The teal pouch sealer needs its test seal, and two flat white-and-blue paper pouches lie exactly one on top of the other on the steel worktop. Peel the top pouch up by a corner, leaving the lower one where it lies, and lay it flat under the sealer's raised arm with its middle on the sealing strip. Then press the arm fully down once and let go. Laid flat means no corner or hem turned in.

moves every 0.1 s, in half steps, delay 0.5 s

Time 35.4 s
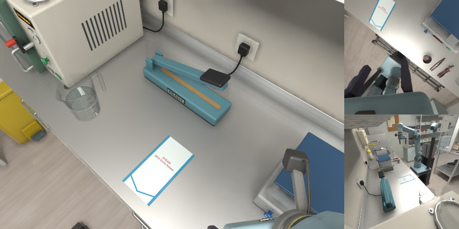C558 R535608266490594533599506514072e502596186

hold
B500503500
B500511500
B500522500
B500533500
B500543500
B500551500
B500558500
B500562500
B499564501
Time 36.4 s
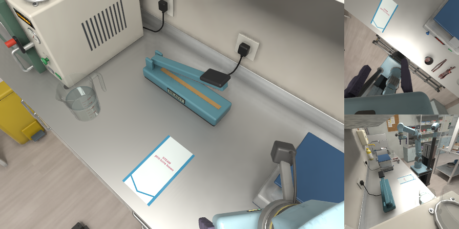C558 R528608271490594533599506514072e496596192

B499563501
B500561500
B500559500
B500554500
B500546500
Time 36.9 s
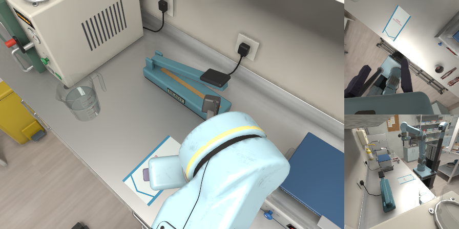C558 R504608292490594533599506514072e472596213

B500537500
B500527500
B500517500
hold
hold
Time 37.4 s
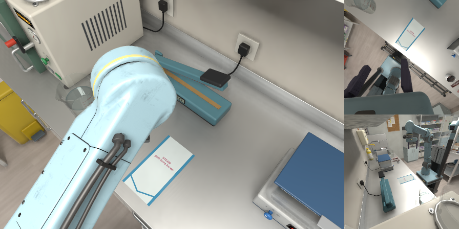C558 R481608313490594533599505514072e449596233

hold
hold
hold
hold
hold
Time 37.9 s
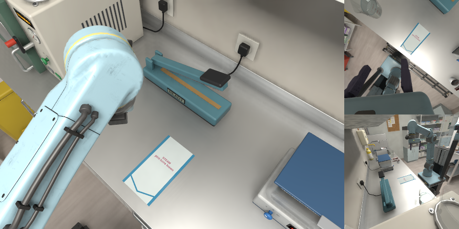C558 R476608318490594533599505514072e443596238

R503500500
R508500497501502499500
R517500494503504497500
R522500491503504494500
R527500490503504494500
R522500488504504496500
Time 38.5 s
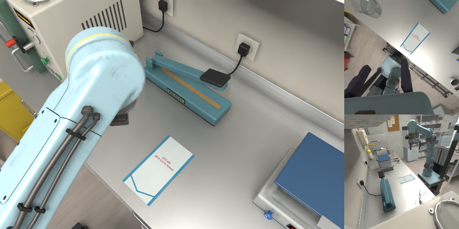C558 R476608318490594533599505514072e443596238

R514498486
R507496484503502497500
R501496484504500499500
R495496485504498499500
R495498485504498499500
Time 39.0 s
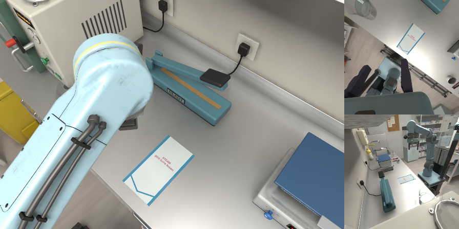C558 R481609315495593536599501510072e443595236

R493498485504498499500
R491496483504498499500
R488498483503498497500e474498486
R487498485503498497500e472500489
R484502485503498497500e464500488
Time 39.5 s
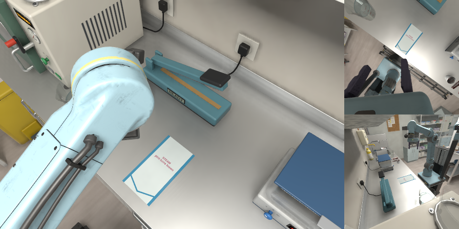C558 R482608311496592539599499511072e440595232

R480502483504498496500e464500488
R481504488501498496500e466502489
R481506490501498496500e467502494
R480508492501498496500e463502495
R479510493500498494500e462504499
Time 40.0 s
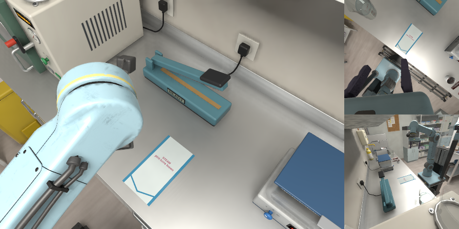C558 R479607307498591542599497513072e434595228

R480514498498498493500e460504504
R480518500498498493500e461506506
R482520502497500494500e459508511
R482524505497500494500e459508516
R483530509497500494500e458508521
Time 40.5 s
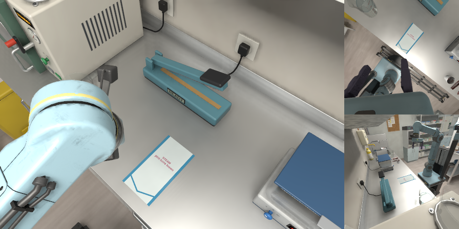C558 R473609305501590543599492514072e424595226

R485532510494500494500e459510525
R489536512493502496500e462512530
R493540513493502496500e464514535
R495544514493502496500e467514537
R496548516490502496500e470514540
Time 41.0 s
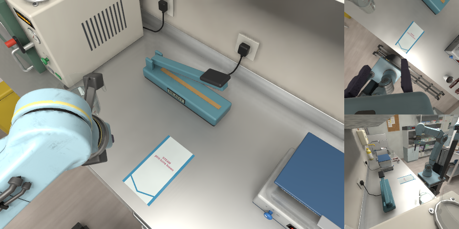C558 R468616306506591541598486515072e412597230

R497550517490502499500e472514543
R497554517490502499500e477516547
R497558517489502500500e478518548
R500558517487500502500e484518548
R505560515489502503500e490518551
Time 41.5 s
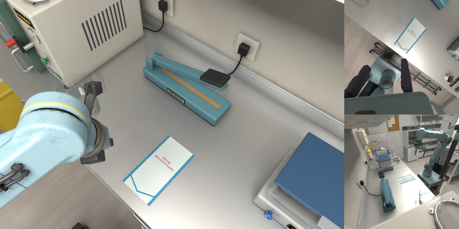C558 R466627309511593534598483515072e403601239

R506560514489504503500e491518550
R506560511489502503500e494518550
R510560510489502506500e498518548
R511558505489504506500e502518547
R513558504489506506500e504518545
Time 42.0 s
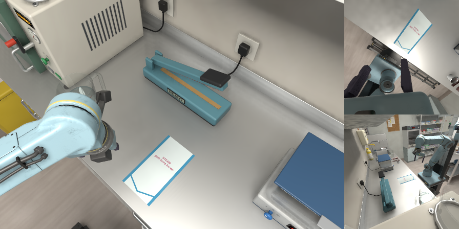C558 R466643314510597524598486515072e398606253

R513556501490504504500e504518542
R514552500492504506500e506516539
R511546500492504506500e508516535
R511544497492504506500e508514532
R510540496493504504500
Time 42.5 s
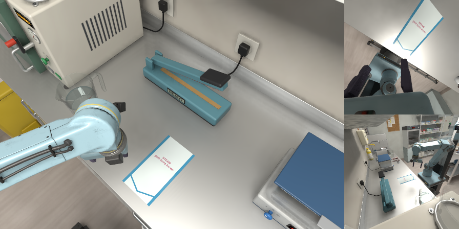C558 R469660316506599512599492512072e398611266

R508536497494504503500
R508532497496502504500
R508528497496502504500
R507522496496502504500
R503516497496502501500
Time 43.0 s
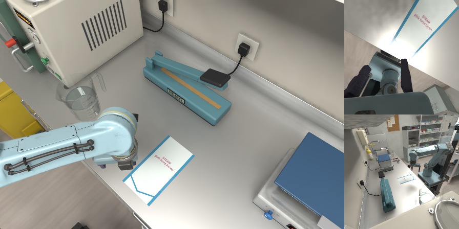C558 R472673316502600504600498509072e400615276

R503512497499502501500
R503508500
hold
R500500500
hold
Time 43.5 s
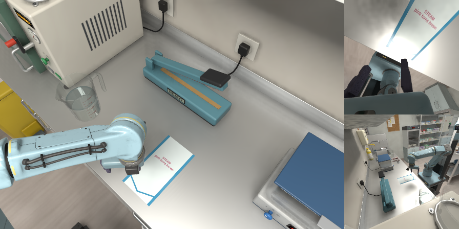C558 R474680315499600500600501507072e402617280

hold
R500528500
R500558500
R500572503499500499500
R500572500
R499564501
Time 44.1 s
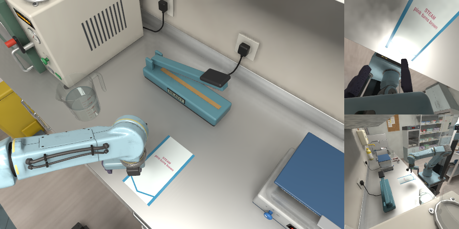C558 R475681315498600500600502506072e403617281

R500548500
R500534500
R500526500
R500524500
R500528500
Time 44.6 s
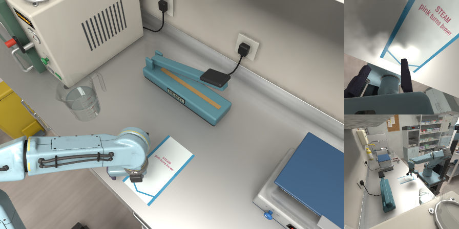C558 R475698315499600500600501506072e401625290

R500530500
hold
hold
hold
R500530500497500503486
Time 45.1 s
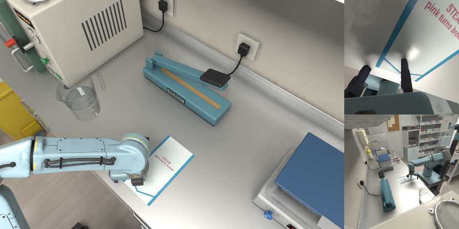C558 R475703315500600500600500506072e401627292

hold
hold
hold
hold
hold
R500516500499500501500
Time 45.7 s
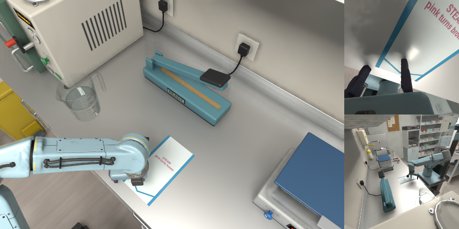C558 R475703315500600500600500506067e401627293

R501502501500500497500
R504492501501500484500
R504480501501500470500
R501476501502500463500
R501476501502500463500
R500474500502500463500
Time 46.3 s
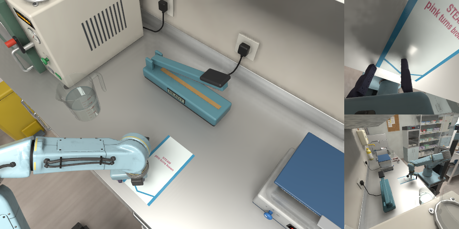C558 R475703315500600500600500506058e400628292

R501470501502500463500
R500468503504500465500
R503468503501500467500
R503464503501500470500
R504466504501500479500
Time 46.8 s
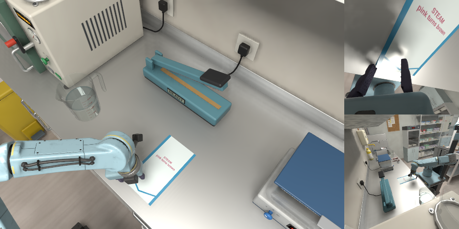C558 R476697316528596501596472506058e382637290

R496488499500500500500
R489516495499500521500
R483532492498500534500
R481538493498500537500
R486538495498500537500
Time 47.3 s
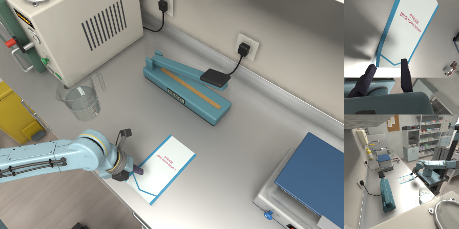C558 R476688316555583503583444505058e370649289

R493534496498500534500
R497520497499500521500
hold
hold
hold
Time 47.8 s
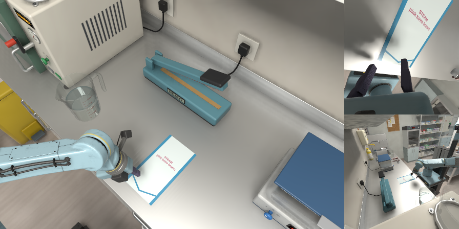C558 R472693315535594502593465506058e379637287

hold
hold
R494514503499500513486
R490526504498500523500
R499524504499500518500
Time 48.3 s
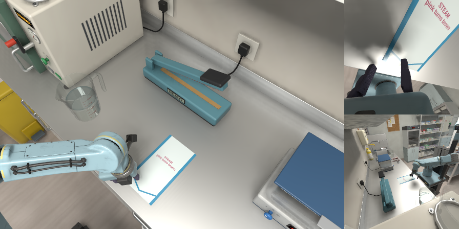C558 R472697314523597501597477506058e384634288

R506512503500500511500
R510506501
R511500500
R506492500500500486500
R504484501501500470500
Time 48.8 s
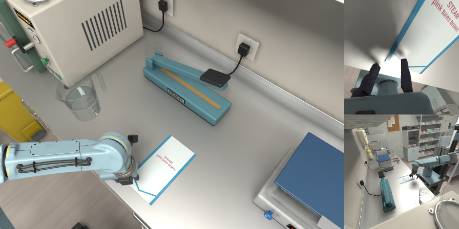C558 R471701315513599500599487506044e390631289

R500482503502500463500
R501480501502500463500
R501478501502500463500
R500476500502500463500
R499478501502500463500
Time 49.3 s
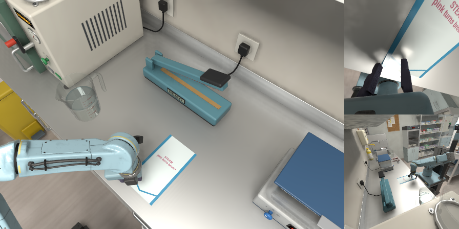C558 R473700315516599500598484506044e387634290

R499478501502500463500
R499480501502500463500
R496480501502500463500e453566485
R494482500504500465500e457552478
R494484500502500469500e466540478
